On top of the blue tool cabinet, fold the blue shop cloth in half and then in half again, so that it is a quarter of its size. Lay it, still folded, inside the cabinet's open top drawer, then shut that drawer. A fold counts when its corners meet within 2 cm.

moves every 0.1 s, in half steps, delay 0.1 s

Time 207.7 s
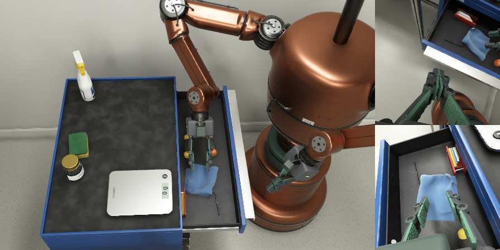C554 R519825442503578438400500495045e492742563 L578800407457590490477500597000e676686397

R503502496505528495500
R505502495511556488497
R510502492513576484497
R508498491514584482500e489522418
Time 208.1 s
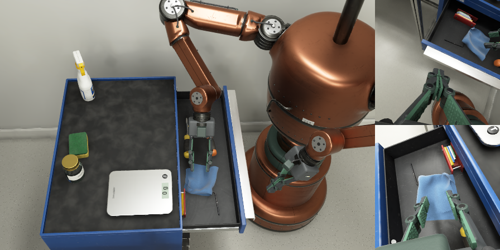C554 R520826442497580440400503508044e491744561 L578800407458590490477500597000e676686397

R508500491513586484500e491516404
R508498493513586484500e497510395
R509500494513584484500e502508392
R509500494514584482500e505504397
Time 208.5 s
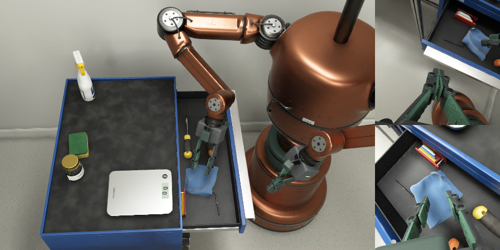C554 R521826441479586453417510555042e490747546 L578800407458590490477500597000e676686397

R509502494514584482500e512502394
R509500494514586482497
R511500494516586483500
R511500494516584483500
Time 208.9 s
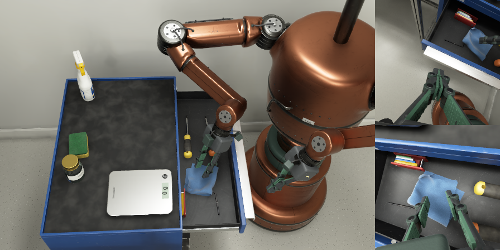C554 R522826440470592474456511589040e491748529 L578800407458590490477500597000e676686397

R509502496514584482500
R509504498513580484500e519502439
R509510498511566488500e516504452
R509514496508544491500
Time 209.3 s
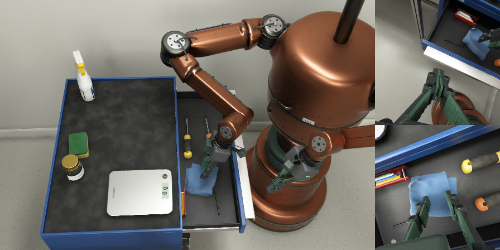C554 R524827439473596497505504600039e495749516 L578800407458590490477500597000e676686397

R507526495505524495500
R502532498
R500532500
R500526500
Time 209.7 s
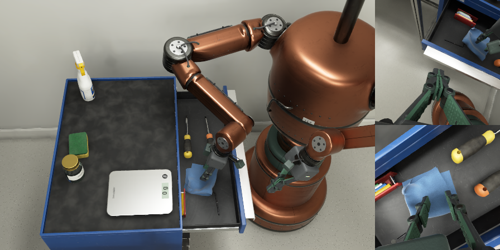C554 R525830438477597507526499597039e497751511 L578800407457590490477500597000e676686397

hold
hold
R500502500
hold
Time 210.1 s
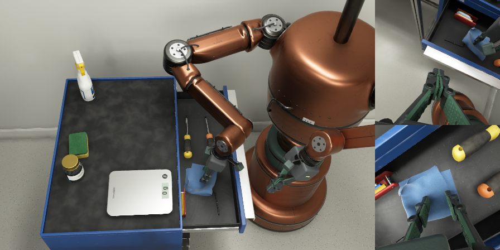C554 R525834438477597507526499597039e497753510 L578800407457590490477500597000e676686397

hold
hold
hold
R500502502498500502500
hold
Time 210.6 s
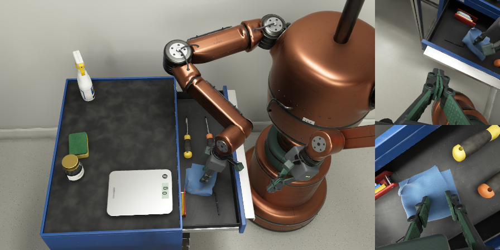C554 R525834438477597507526500597039e497754511 L578800407457590490477500597000e676686397

R502502502
R504500503
R507502504
R511502504
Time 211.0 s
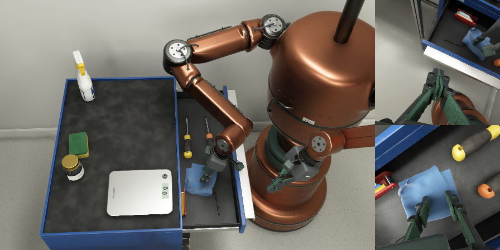C554 R525834438476597506526501597039e496754511 L578800407457590490477500597000e676686397

R513500507
R513500507
R513500507
hold
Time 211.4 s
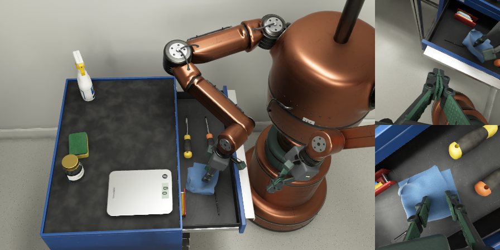C554 R527834439476597506526501597039e497754511 L578800407457590490477500597000e676686397

R505500503
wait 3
R502502500
R504504501502498498500
R508504502502494498500
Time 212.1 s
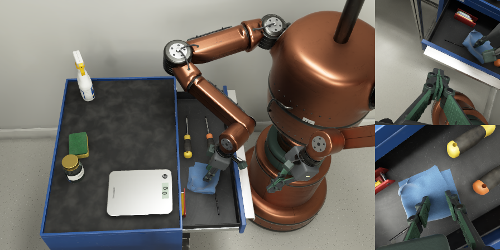C554 R528834440476597506526501597039e497754511 L578800407457590490477500597000e676686397

R509502504502490498500
R511502506500488500500
R511502506500488500500
R513502507500486500500
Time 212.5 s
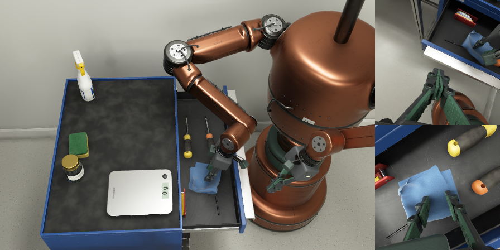C554 R529834440477597505521500598039e497754511 L578800407457590490477500597000e676686397

R513502507500486500500
R513502507500486500500
R513502507500486500500
R513502507500486498500
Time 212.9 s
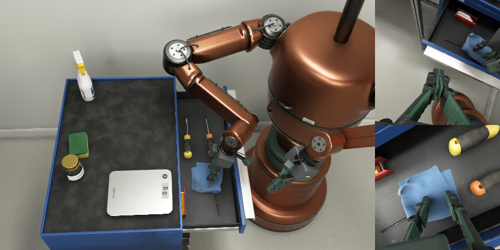C554 R531834441476597503513500599039e496754511 L578800407457590490477500597000e676686397

R511502506500488498500
hold
R505502503500494500500
R504500501
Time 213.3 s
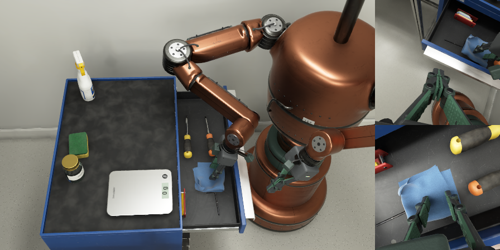C554 R533834442476597501506500600039e496754512 L578800407457590490477500597000e676686397

R502496500
R500482500e500482498
R496466501500502500509
R483464505502508502500
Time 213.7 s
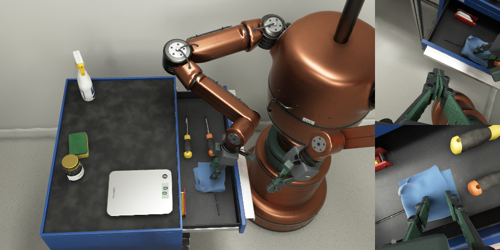C554 R534834442476597501505500600039e496753512 L578800407457590490477500597000e676686397

R467472510502514502519
R454488515501520504500
R445498517501522504516
R443504517501524504500
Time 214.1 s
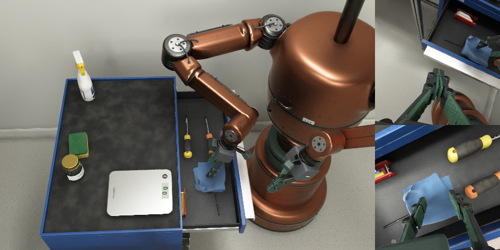C554 R529829443475597503512500599058e495750514 L579800407457590490477500597000e676686397

R445506517501524504513
R452506515501520504500
R459504512501516504500
R474502507501510504500
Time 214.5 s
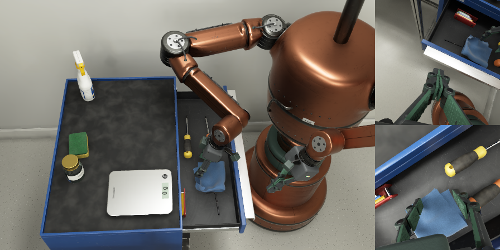C554 R520829446474596507525499597075e494750518 L578800407457590490477500597000e676686397

R487500503500506502500
hold
hold
hold
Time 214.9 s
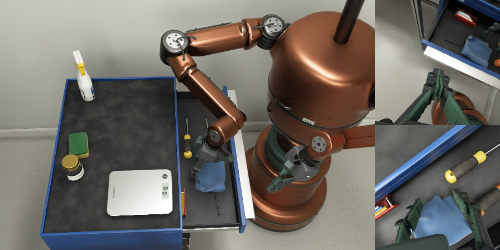C554 R516830447473596509530500595075e493750519 L578800407457590490477500597000e676686397

R495498485499488496497
R489498467498478489496
R484498452497466485500e500496500
R482498447495462483500e500496500
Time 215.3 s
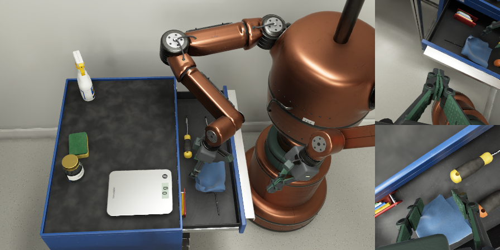C554 R515830444476597506522499597071e493750519 L578800407457590490477500597000e676686397

R487502452495466485500
R495508464497472487500
R503516478497480493500
R506518489498488498500
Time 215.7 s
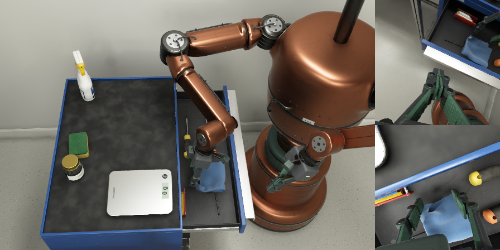C554 R513830436484599501503500600071e494750519 L578800407457590490477500597000e676686397

R507514495
R504508499500498500500
hold
R502500502
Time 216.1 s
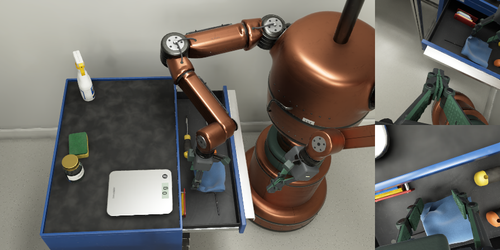C554 R514833435484599500499500600071e494752518 L578800407457590490477500597000e676686397

hold
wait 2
R502500498500494500503
R502502498500488500500
R504506499500486500500
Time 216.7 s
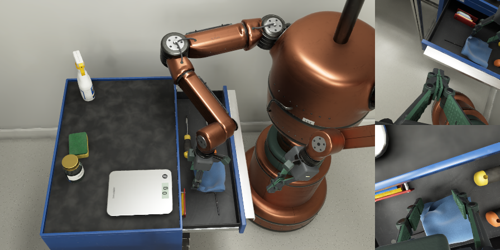C554 R514833435484599500498500600071e494752518 L578800407457590490477500597000e676686397

R502508500
R502510500
R500510500
R500510500
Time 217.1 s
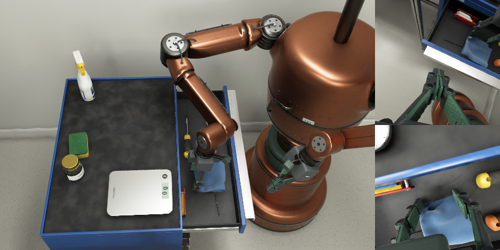C554 R515834435484599499492500600074e494753518 L578800407457590490477500597000e676686397

R500508500
hold
hold
hold
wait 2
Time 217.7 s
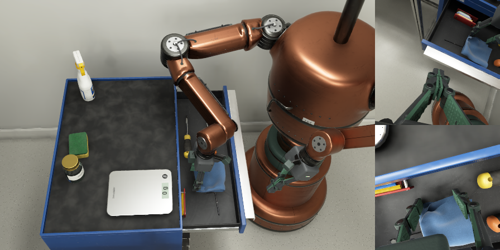C554 R515835435484599499492500600074e494753518 L579800407457590490477500597000e676686397

R502506502500500500504
R501506504500502500508
R501506506500504500500
R501506506500506500508
R503506507500506500500
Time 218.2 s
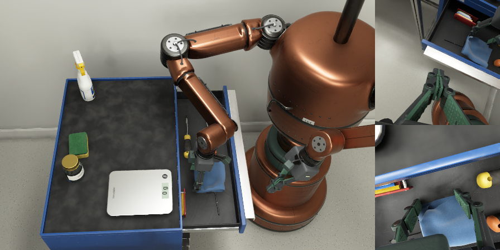C554 R515835435484599499493500600084e494754518 L579800407457590490477500597000e676686397

R503506507
R501504506500504500500
hold
hold
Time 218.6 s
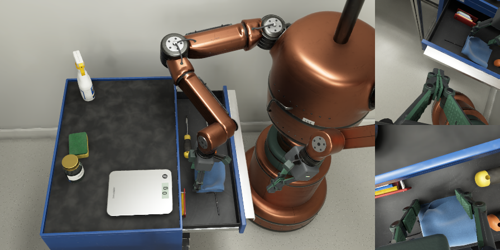C554 R515836436484599499496500600087e494754519 L579800407457590490477500597000e676686397

hold
R502504502
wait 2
R502498502
R500492502
R498482502500506500500
R496472501500514500497
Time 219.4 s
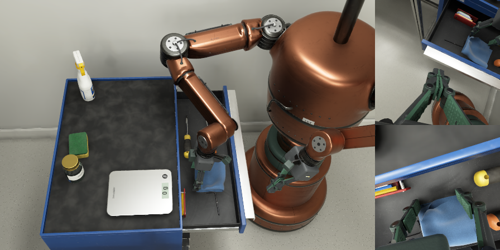C554 R515835436484599499497500600087e494754519 L578800407457590490477500597000e676686397

R494470509500528502500
R492474519502540502488
R496480530501544504500e498484508
R499486535501542504482e498484512
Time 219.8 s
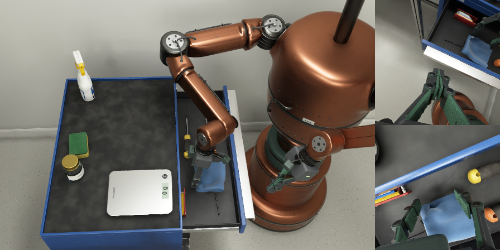C554 R514831438484599501510500599080e493751520 L578800407457590490477500597000e676686397

R506494538501536504500
R510500539501532504479
R513506537503528505500
R513508535502524502486
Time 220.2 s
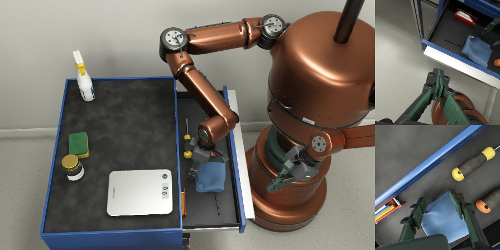C554 R514829444482598506533501594055e493749522 L579800407457590490477500597000e676686397

R511512527502514502500
R508514520
R506512511
hold
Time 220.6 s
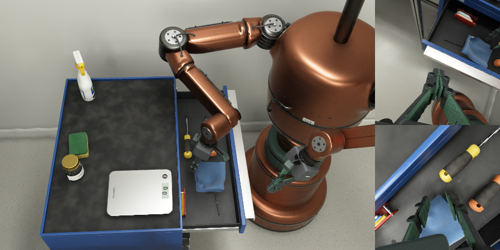C554 R516831449481598508543501591041e492750524 L578800407457590490477500597000e676686397

hold
R500500500
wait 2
R500504500500502498500
R500510502500504498500
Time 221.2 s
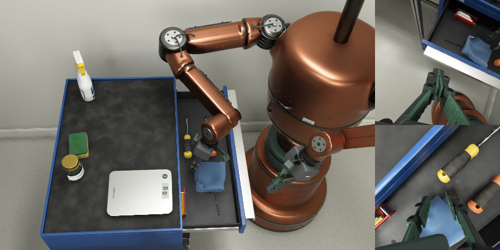C554 R517832449481598508543500591041e492751524 L578800407457590490477500597000e676686397

R500514502
R500514502
R502510500
R502508500500500502500
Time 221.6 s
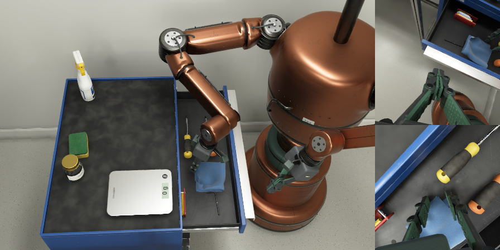C554 R516834449482598509544500590041e492752524 L578800407457590490477500597000e676686397

hold
hold
hold
hold
hold
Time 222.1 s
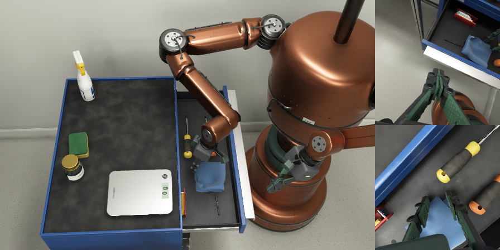C554 R517834449481598509544500590041e492752524 L579800407457590490477500597000e676686397

R502506502498498500497
R502506502498494500495
R503506505498490500500
R504506503498488502496
R504506503498486502500
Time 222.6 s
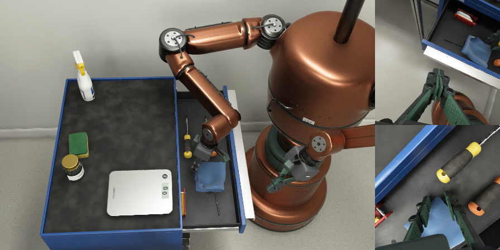C554 R517834450481598507541501591035e492752524 L579800407457590490477500597000e676686397

R504506503498484502497
R504506503500482500500
R504506503500482500497
R504504503500484500500
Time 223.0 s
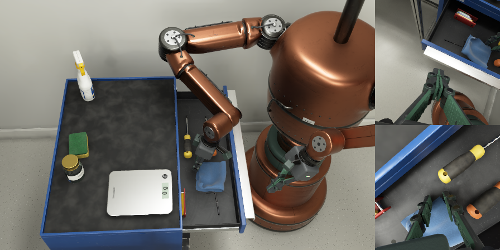C554 R518834450480598505532502595029e492752526 L579800407457590490477500597000e676686397

R502504502498488500500
hold
R502504502500496500500
hold
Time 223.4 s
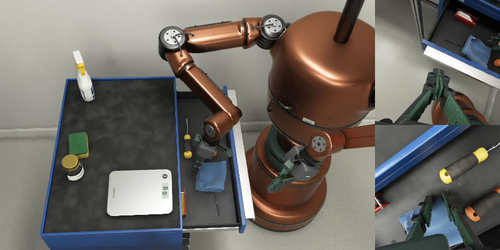C554 R518834450480598503526502597027e492752527 L579800407457590490477500597000e676686397

hold
R500504502
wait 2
R499504504489500504500
R501500506478502506503
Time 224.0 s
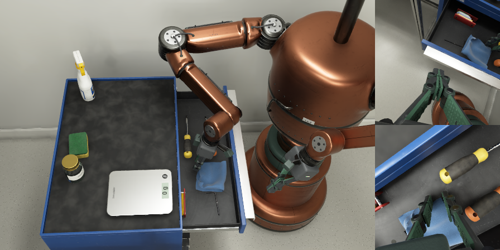C554 R518834450480598503525502597027e492752527 L579800407457590490477500597000e676686397

R501496506476506507500
R499492504485510505506
R496486497506506499500e504482482
R496478491526496493511
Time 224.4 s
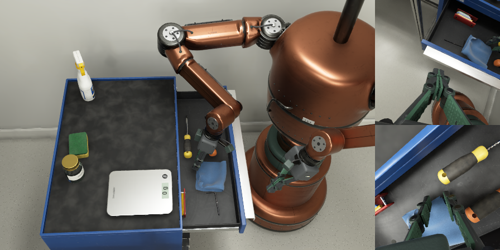C554 R518834451476597493528513595034e491753532 L578800407458590490477500597000e676686397

R493470486526476493500
R491470486517462495522
R489478483505462495500
R488484481501470496525
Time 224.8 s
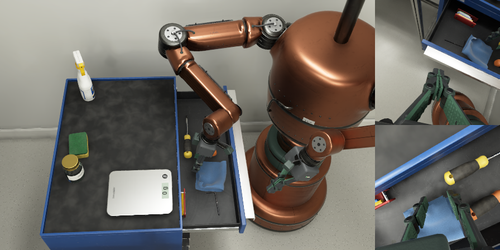C554 R516829449480598503515500599053e492749527 L578800407457590490477500597000e676686397

R488494477499478494500
R489498475499484496500
R493500482501490496500
hold
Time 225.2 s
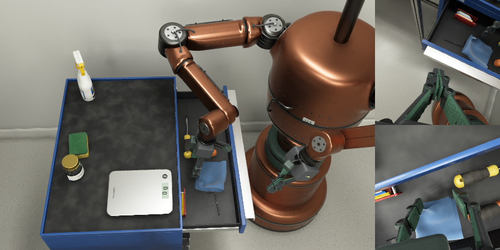C554 R514828445482598500501500600074e492748526 L578800407457590490477500597000e676686397

R500498498500498500500
R500498500
hold
hold
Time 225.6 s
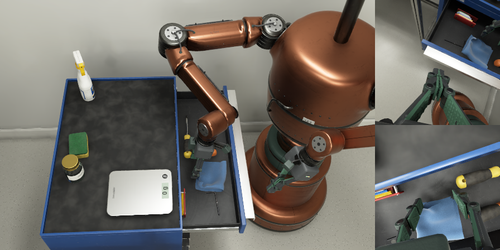C554 R514828444483598500500500600074e492748526 L578800407457590490477500597000e676686397

hold
R508502500496490497486
R516506499495482493472
R523508499494476491500
R523508497494474491465
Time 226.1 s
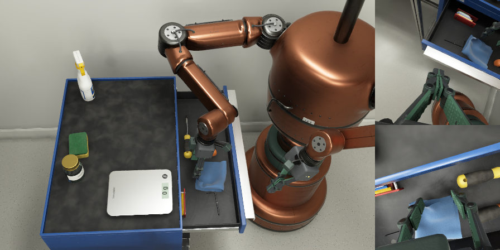C554 R516828444485599498494501600064e492748527 L578800407457590490477500597000e676686397

R523506497492474490500
R521508498492474490479
R516516499492480490500
R510524500493488494500
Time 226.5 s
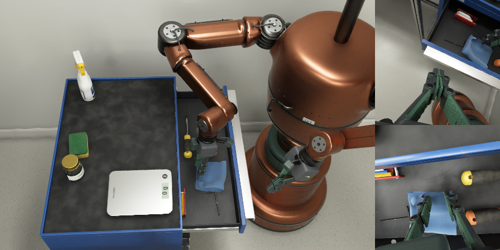C554 R520830444491599492479506597030e491750530 L578800407457590490477500597000e676686397

R506526501493494496500
R504522501492498498500
R502512502
R500506500498502500506
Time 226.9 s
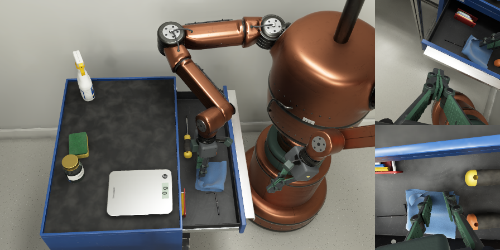C554 R521834444494599487475511596030e490753533 L578800407457590490477500597000e676686397

R500504498500504498500
R501504496500508498512
R499504494502510500500e501496486
R500506492504512501510
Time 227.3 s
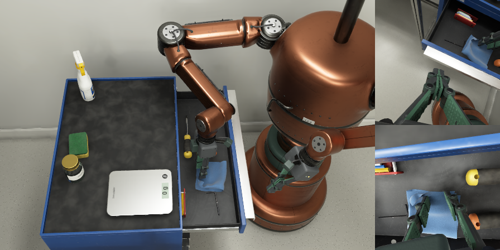C554 R521834443494599487478512597042e490753534 L579800407457590490477500597000e676686397

R500506490504512501500
R500506490504514501508
R500504492502514500500
R499506494502514500503
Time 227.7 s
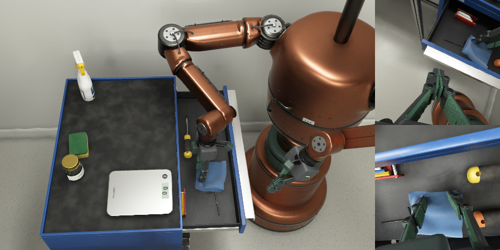C554 R520834441493599490485509598055e491752530 L579800407457590490477500597000e676686397

R499506494502512500500
R501506494
hold
hold
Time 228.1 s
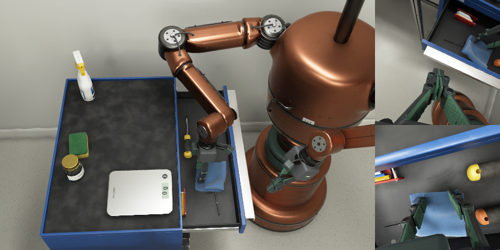C554 R520834440492599492490507599058e491753527 L579800407457590490477500597000e676686397

R500506500498502500500
hold
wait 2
R500506498500506500505
R499506496500512500511
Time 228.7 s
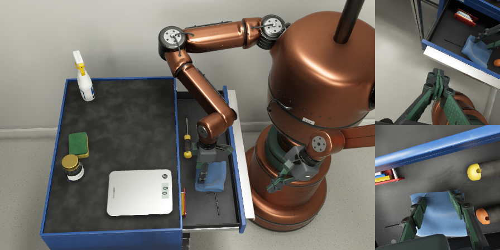C554 R520834440492599492491507599058e491753527 L579800407457590490477500597000e676686397

R497508493500516500500
R495508493502518500510
R495506493502518500500
R494506491502518500507
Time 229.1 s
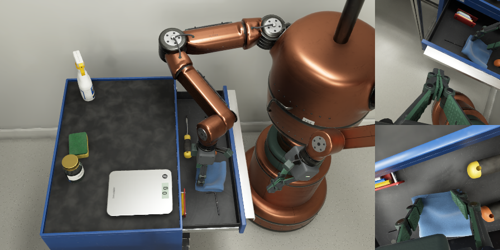C554 R519835439491599494500506600075e492753526 L579800407457590490477500597000e676686397

R496506491502518500500
R495506493502516500500
R495506493502512500500
R497508495502508498500
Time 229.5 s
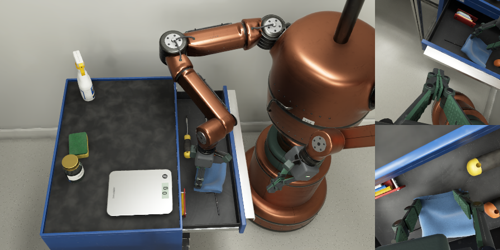C554 R519835438491600497510504599081e493754523 L579800407457590490477500597000e676686397

hold
hold
hold
R500508500500502500500
